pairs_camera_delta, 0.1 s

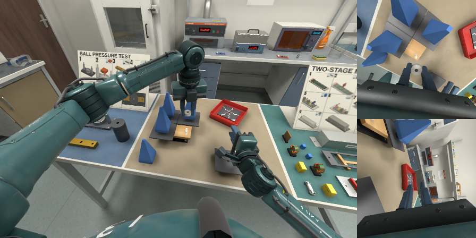R 207 47 542, 2 -54 84, 4 -84 -54, 19. L 34 -26 539, 0 74 68, 99 -11 12, 26. Base. Camera 515, 0 -74 -67

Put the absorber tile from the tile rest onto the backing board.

R: position x=-5 y=+23 z=-21 rotation rx=+2.0 ry=-0.4 rz=-1.0 | L: position x=+0 y=+0 z=+0 grip=-5
